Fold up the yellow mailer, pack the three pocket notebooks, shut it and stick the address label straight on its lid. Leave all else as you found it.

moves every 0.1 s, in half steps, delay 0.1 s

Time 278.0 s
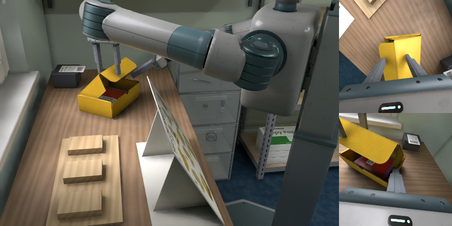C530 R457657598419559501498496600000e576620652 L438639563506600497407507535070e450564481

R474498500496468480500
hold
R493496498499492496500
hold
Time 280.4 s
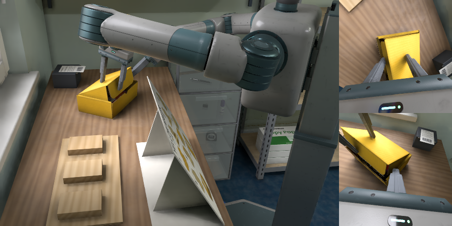C530 R453660599429568484479500598000e573611654 L439654564479597508409477536071e448566476

L508518491486500465500
L508516491482500456500
L506516492482500453500
L508518494480500454500
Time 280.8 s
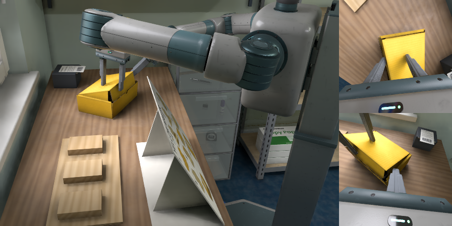C530 R453660599429568484479500598000e573611654 L440656564494600502407494537070e448570478

L508522494484500461500
L508524494489500470500
L506528495492500481500
L505532493494500487500
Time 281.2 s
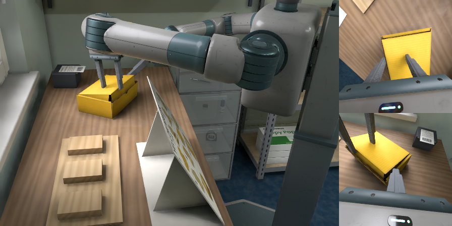C530 R453660599429568484479500598000e573611654 L440656563512599495408514537069e450575484

L503532495
L503532495496500493500
hold
R503512500
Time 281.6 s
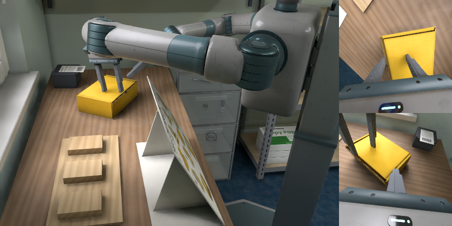C530 R453660600429568484479500598000e573611654 L441660563516598493409518537069e450578486

R502500499 L502498496
R502484499 L503490497
R504466502 L505472496501500502500e500476500
R507450505e498466507 L505456496502500506500e501466492
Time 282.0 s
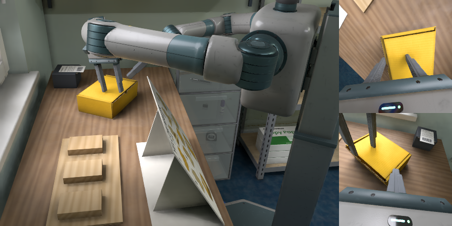C530 R453659600429569484479500598000e573610654 L441660563517598492409519536070e450578486

R505454503 L505456496
R506470501
hold
hold
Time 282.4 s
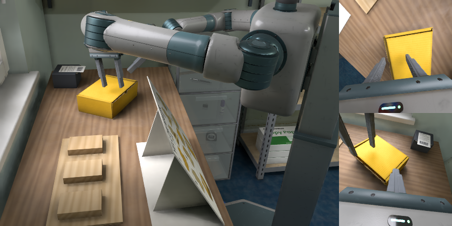C530 R454653600429569485479500598000e573606655 L441654563514599494408515537070e450573485

hold
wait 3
R500498497
R497498497
hold
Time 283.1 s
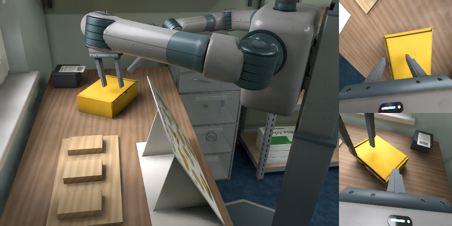C530 R454653601430569485479500598000e573606655 L441654563514599493408516537070e450573485

hold
hold
hold
R493498504493508501500 L496496493500490503503
R480498511484518500514 L489492486499478506495
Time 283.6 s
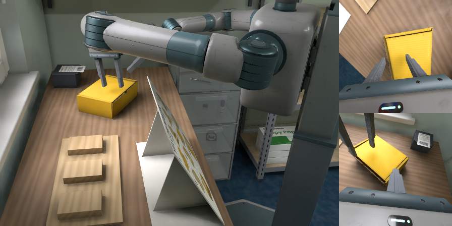C530 R453653601430569485479500598000e573606655 L441654563514599493408516537070e450573485

R467496517475528498508 L479488481500466510500
R458494522468534495505 L474488478502456512497
R455494524465540495500 L470490476505452512500
R454494525462542495504 L470492476506450511497
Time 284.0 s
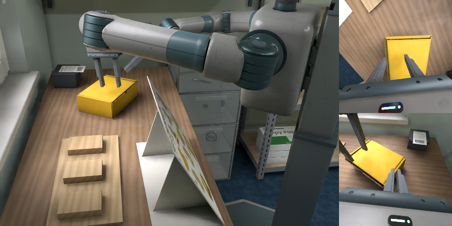C530 R449653603429568486491511599010e571608654 L438653561511599495403512523062e449571481

R452494524462542495500 L468494477506448511500
R449494526462542495504 L468496477508448509497
R448494528462542495500 L468496477508448509500
R447496530462542498504e468520480 L468496477508448509497
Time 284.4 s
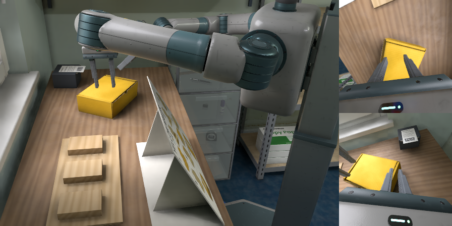C530 R442652607428568488513531594017e567611651 L433652558506600501400506495056e447569475

R449498529462542498500e468518480 L468496477508448509500
R449498529462542498503 L468496477509448508497
R449496529462542498500 L467498478509450508500
R448498528460542499504 L467498478508450509497e498488476
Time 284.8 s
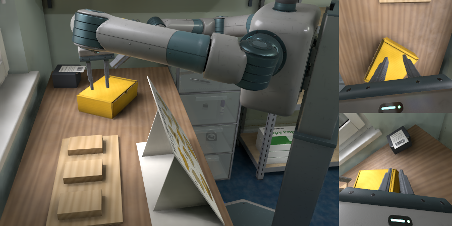C530 R433652612426567490534549580024e562614649 L428652555500600506405502468050e446567468

R449500526460542499500 L465498477508448509500
R451502525460542499504 L465496477509448511497
R452504527460542499500 L467494475509448511500
R453506528460540499503 L466496474509448511497
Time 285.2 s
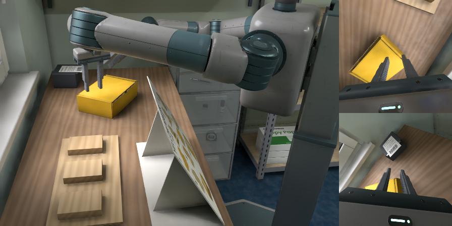C530 R425652617425566492550564558032e557617645 L422652552493599509418500443044e446565464

R452508527460540499500 L466496474508448509500
R452510527460540499504 L466496474508450509497
R448514525460542499500 L467494475508450509500
R444516523462540501500e450514458 L467494475508450509500
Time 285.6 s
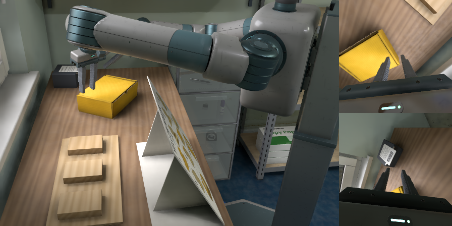C530 R417654621424565494560573531039e552621640 L417652548485598510437499422038e446563460

R440520516470530501500 L471494480508456509500
R440520508480520501500 L476496483506464508500
R456514503 L485498489504476505500
R474508500 L494498492503486503503
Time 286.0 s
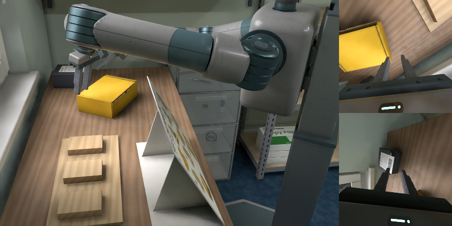C530 R408657624423564496564577506039e544623634 L411651545478597510458500409038e446562458

hold
L502496499500498500496
hold
hold
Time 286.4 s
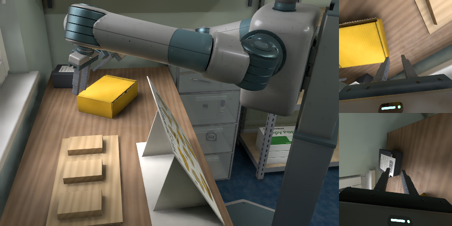C530 R404658625423564496564577503039e541623632 L410651544476597510464500407036e446562457

hold
hold
R479500499
R457502499
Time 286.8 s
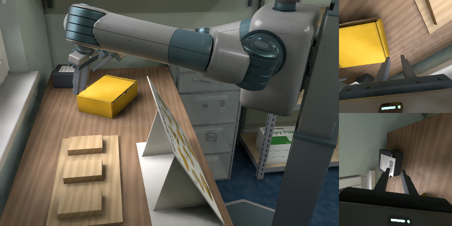C530 R404658625423564497564577503039e541623632 L410651544477597509464500407036e446562458

R449508498
R455512498502502499500
R469514500
R477510498502502499503
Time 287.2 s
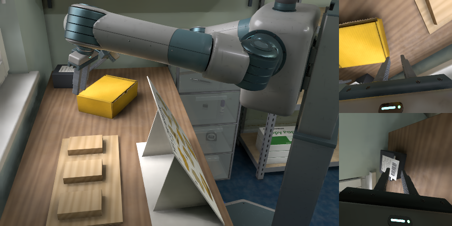C530 R397660625423564497564577503039e535621626 L410651544477597509464500407036e446562458

R487506500
R493498498501500502487
R496492501
R497486500501500502487
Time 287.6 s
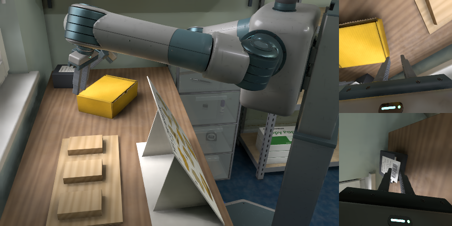C530 R394661625424565497564576503026e531620623 L410651544477597509464500407036e446562458

R497484500500500500500
R493482498498500501494
hold
R500492497
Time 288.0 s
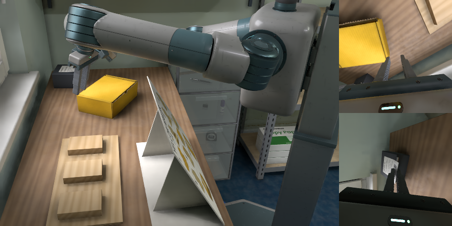C530 R393659625424564497564576503008e530619623 L410651544477597509464500407036e446562458

hold
hold
hold
R502496499500500500503
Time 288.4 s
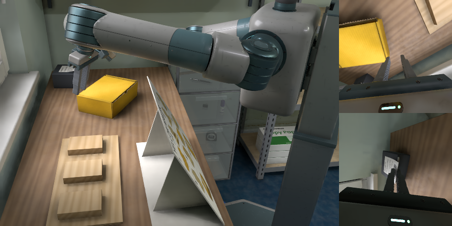C530 R393659625423564497564577503008e530619623 L410651544477597509464500407036e446562458

R502496499500500500503
R502496499501500502497
hold
hold
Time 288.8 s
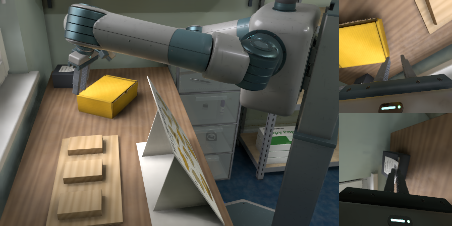C530 R393659625423564497564577503005e530619623 L410651544477597509464500407036e446562458

R504498499500500500497
hold
hold
hold
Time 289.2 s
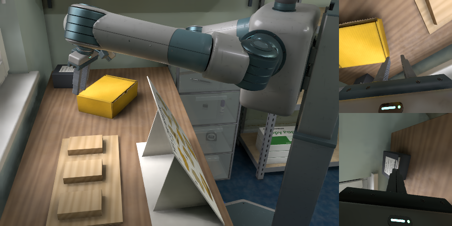C530 R393659625423564497564577503000e530619623 L410651544477597509464500407036e446562458

R506496498
R506488498
R503478497
R503464497
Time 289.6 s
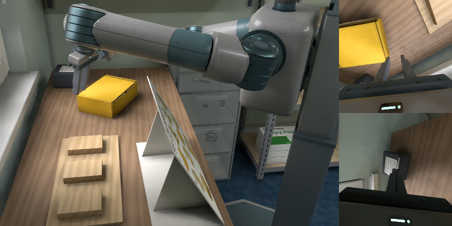C530 R393658625423564497564577503000e530619623 L410651544477597509464500407036e446562458

R500454497
R499444498
R500430497e489462506
R509414495 L502500499
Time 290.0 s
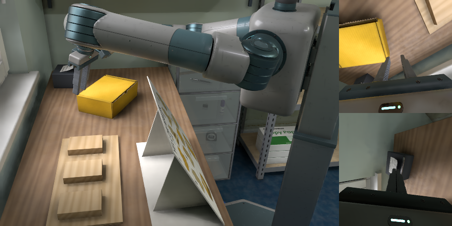C530 R392651625423564497564577503000e530616624 L410651544477597509464500407036e446562458

R515420496
R513442497
hold
hold
